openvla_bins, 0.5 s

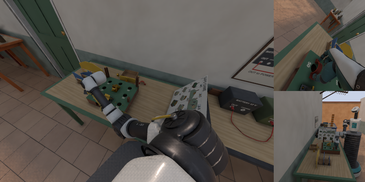R -327 16 719, 1 60 80, -91 -34 26, 35, tips 14 12 124, 15 79 126, 6 45 63, -10 42 56, -22 42 51. Base. Head -46 46. Camera 665, 4 -67 -74

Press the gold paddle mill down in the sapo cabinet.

141 100 88 134 107 109 110 128 128 128 127 129 128 128 128 135 128 127 132 129 127 134 128 128 128 128 128
